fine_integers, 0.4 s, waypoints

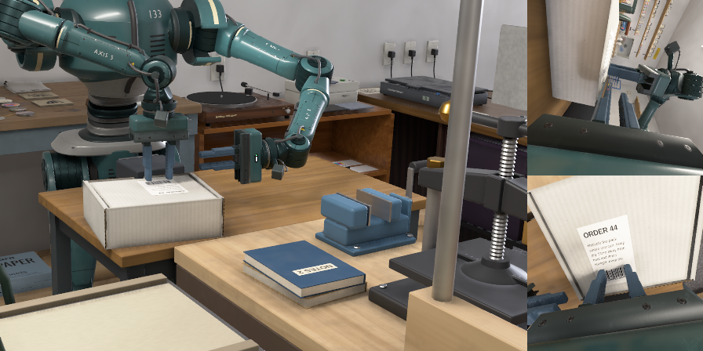R 502 -59 100, -1 0 -100, -5 -100 0, 33. L 484 50 114, -6 -100 -4, 0 -4 100, 15. Base. Camera 2058 -593 561, -86 43 -27, 44 90 4
50177,-5913,9960,-31402,764,84,3254,48368,5020,11403,16106,-483,-439,1500,0,0,0

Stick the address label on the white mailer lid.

49392,-5886,9262,-31399,768,58,2542,48388,5040,11397,16095,-498,-444,1500,0,3,0
